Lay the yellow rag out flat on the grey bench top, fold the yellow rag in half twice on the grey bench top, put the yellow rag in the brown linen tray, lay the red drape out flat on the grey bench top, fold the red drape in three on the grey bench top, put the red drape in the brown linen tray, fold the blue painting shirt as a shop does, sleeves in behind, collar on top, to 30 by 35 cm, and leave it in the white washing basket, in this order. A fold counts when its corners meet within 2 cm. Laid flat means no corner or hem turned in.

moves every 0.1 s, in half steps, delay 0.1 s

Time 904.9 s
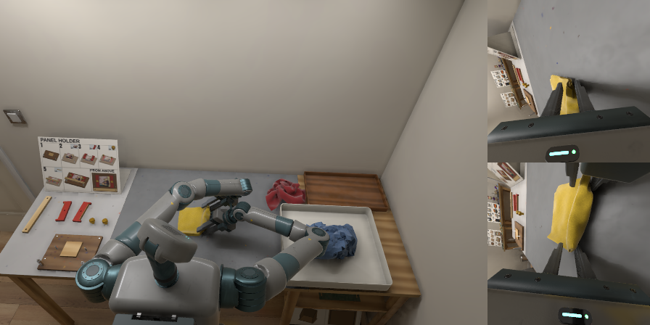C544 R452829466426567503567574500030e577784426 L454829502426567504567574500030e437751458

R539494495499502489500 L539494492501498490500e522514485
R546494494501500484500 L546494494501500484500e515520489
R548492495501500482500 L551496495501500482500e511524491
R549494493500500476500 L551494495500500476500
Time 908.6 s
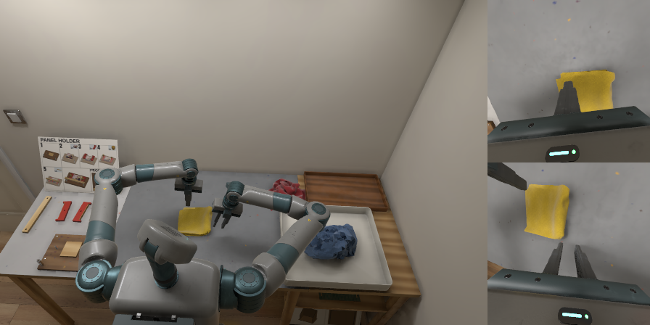C544 R474813465469595502595531499030e575758438 L430821501488599501599512499000e358744467

L439552496
L457540496
L479524497
L489510498
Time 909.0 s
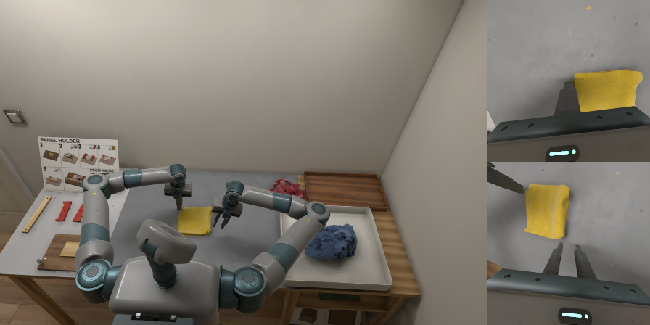C544 R474813465469595502595531498030e575758438 L420830501491600501600509499000e350749464

hold
hold
hold
L500500497
L500504497
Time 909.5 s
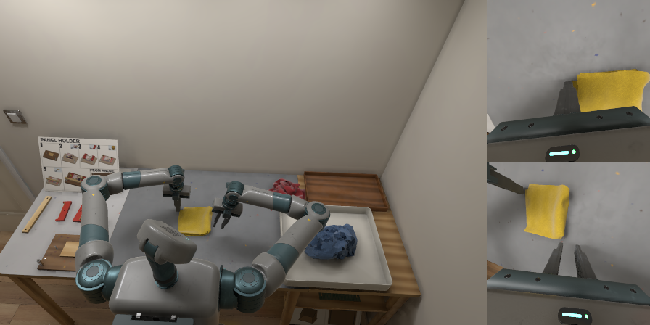C544 R474813465469595502595531499030e575758438 L419831500491600501600509499000e349749464

L503508497
L504510496
L504508498
L503506497
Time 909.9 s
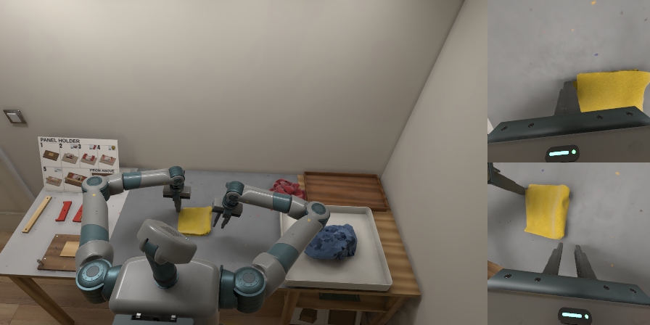C544 R474813465469595502595531499030e575758438 L420832500491600501600509499000e350750464

hold
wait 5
L501498499
hold
hold
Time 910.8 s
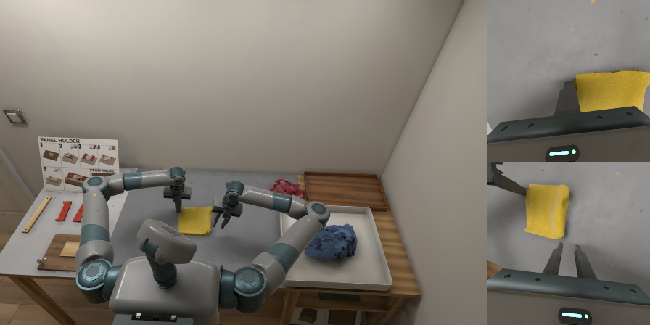C544 R474813465469595502595531499030e575758438 L420833500491600501600509499000e350750464

hold
L499500499
L499502499
L499504499
hold
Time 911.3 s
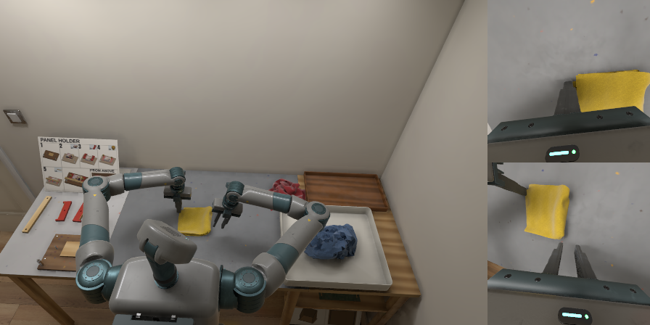C544 R474813465469595502595531499030e575758438 L420833500491600501600509499000e350751464

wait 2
L499502499
L500502500
L502502504
L503502508
L506502511
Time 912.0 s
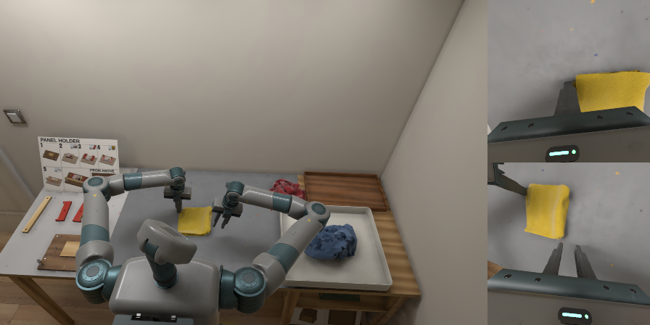C544 R474813465469595502595531499030e575758438 L420833501491600501600509499000e351751464

L508502512
L508502512
L508502512
L508504512501500499500
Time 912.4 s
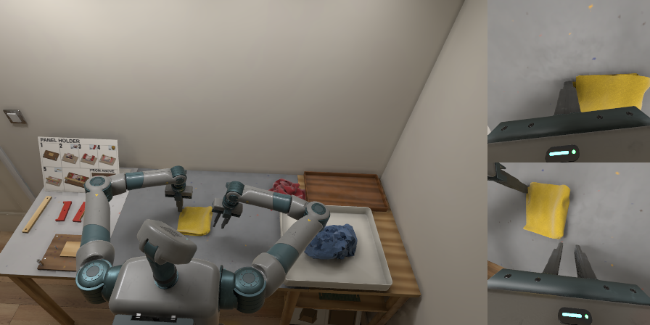C544 R474813465469595502595531499030e575758438 L422833503491600501600509499000e353751465

L509502511
L508502510
L506502505500500500500
L504504504
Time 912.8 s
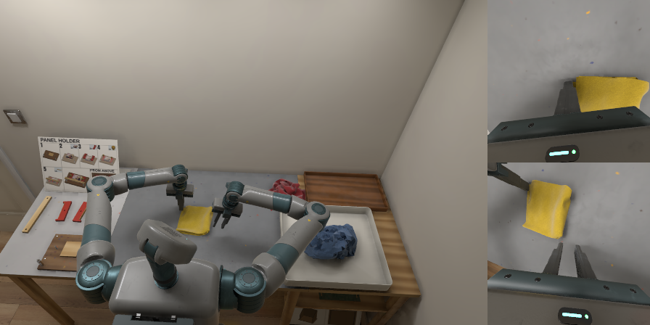C544 R474813465469595502595531499030e575758438 L423833504492600501600508499000e354751465

hold
hold
hold
R499500501497506500540
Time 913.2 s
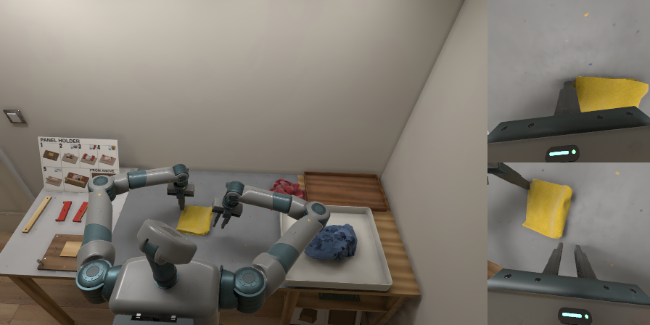C544 R474813465469595502595531499030e575758438 L424833505492600500600508499000e355751466

R499502504496512499500
R498506509493524499500
R498508511490532499500
R499510513487538499500
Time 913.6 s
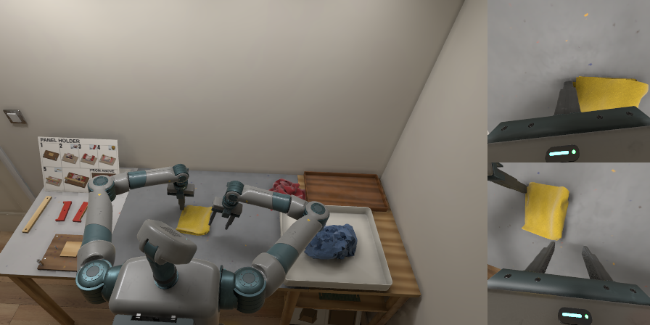C544 R474814466470595502595530490070e574758439 L424833505492600500600508499000e355751466

R498510514487540499500
R496510513486542498500
R495510514487542496500
R497510516487542496500
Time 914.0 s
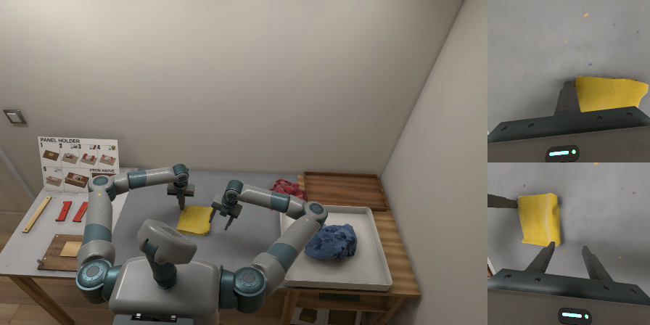C544 R473816469471596501589527464070e572760440 L424833505492600500600508499000e355751466

R498512517489542498500
R498512517489542498500
R498512514489542498500
R496514513489542498500
